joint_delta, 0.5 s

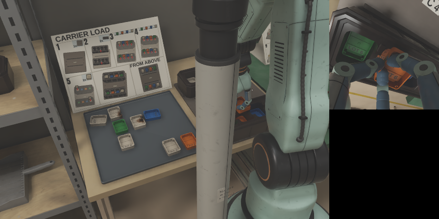R joints 14 6 133 -10 32 85, 316 -114 104, 1 -13 -99, -1 -99 13, 8, tips 0 -8 145, 13 5 147, -13 5 147. Torso joints 280. Base. Camera -282 371 744, 70 -26 -67, -37 -93 -2

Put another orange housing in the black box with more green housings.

R514502528482474508492t500510495i481491488m519492488
